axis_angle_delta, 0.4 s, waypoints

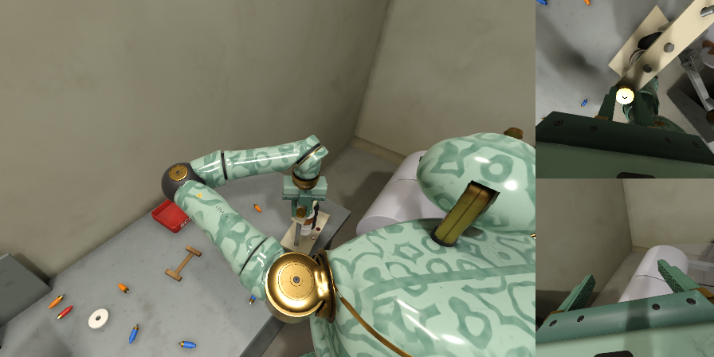R 520 -342 1008, 92 -20 -34, -21 -98 2, 110. L 371 161 984, -1 0 -100, -14 -99 1, 27. Base. Camera -115 312 1594, 72 -8 -69, -11 -99 1

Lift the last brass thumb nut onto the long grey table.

right position: 0.1 0.0 0.0; rotation: -0.87 -0.49 -0.07 0.2
left position: 0.1 0.1 0.0; rotation: 0.01 -0.01 1.00 54.8; gripper: 0.0
base: 0.0 0.0 0.0
